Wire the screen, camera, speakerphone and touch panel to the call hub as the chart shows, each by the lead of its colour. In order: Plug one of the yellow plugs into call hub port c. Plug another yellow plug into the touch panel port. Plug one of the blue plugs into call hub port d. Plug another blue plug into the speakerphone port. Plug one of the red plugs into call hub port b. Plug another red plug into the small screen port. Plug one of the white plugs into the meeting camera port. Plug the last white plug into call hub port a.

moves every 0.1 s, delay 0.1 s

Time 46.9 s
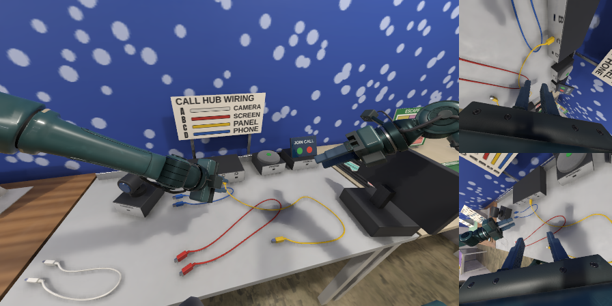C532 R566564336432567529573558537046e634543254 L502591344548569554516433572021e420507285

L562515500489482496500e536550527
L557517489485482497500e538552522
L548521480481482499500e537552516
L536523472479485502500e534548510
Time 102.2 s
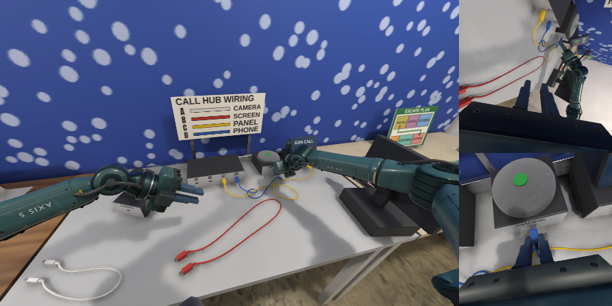C532 R560620393484583554597501526013e606554303 L480588328578556528551417524021e381558264

R498500503
R498500503
R498500503
R498500504
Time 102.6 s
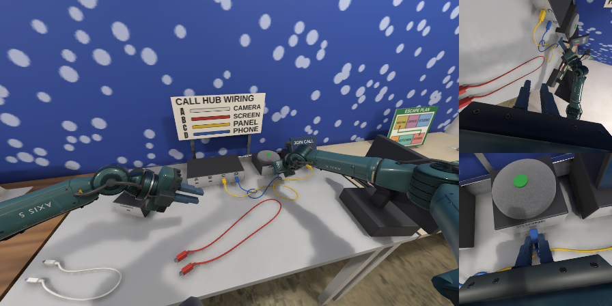C532 R560620394485583554597501526013e606554304 L480588328578556528551417524021e381558264

R498500505
R498500506
R498500506
R497500506
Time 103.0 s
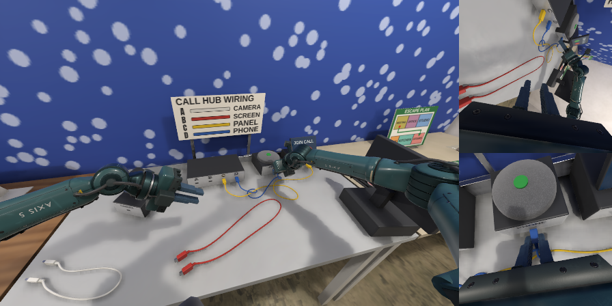C532 R560620394484583553597501526013e605554304 L480588328578556528551417524021e381558265

R497500505
R498500505
R498500505
hold
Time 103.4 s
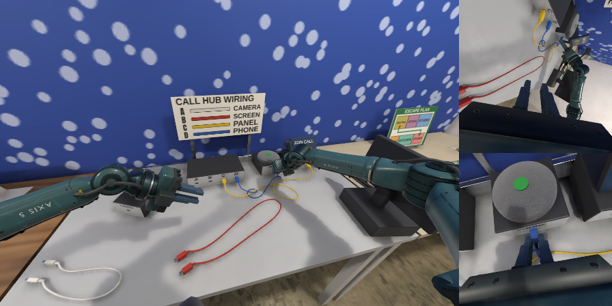C532 R559620395485583553597501526013e604554305 L480588328578556528551417524021e381558264

hold
R498500503
R499500502
hold
R499500501
R499500500
hold
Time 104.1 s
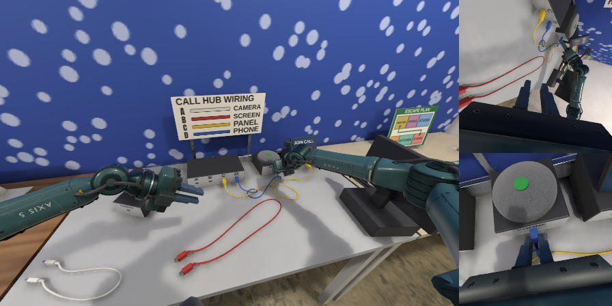C532 R559620395485583553597501526013e605554304 L480588328578556528551417524021e381558264

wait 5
R500500499
R499500498
hold
hold
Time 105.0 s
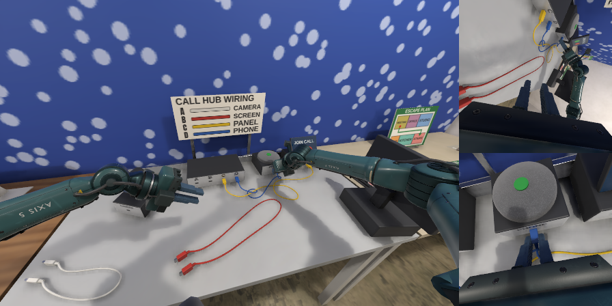C532 R559620395484583554597501526013e605554304 L480588328578556528551417524021e381558264

hold
hold
hold
R500500500500500500500
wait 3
R500500500500500500515
R500500500500500500510
hold
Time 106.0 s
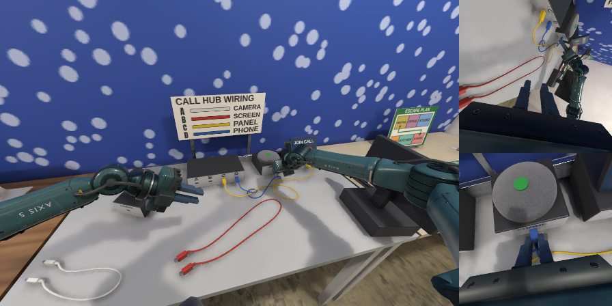C532 R559620395485583554597501525017e605555304 L480588328578556528551417524021e381558264

hold
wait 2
R501492494 L499500499498497500500
R503483488 L498501498496493501500
R506471481 L497502496493489502500
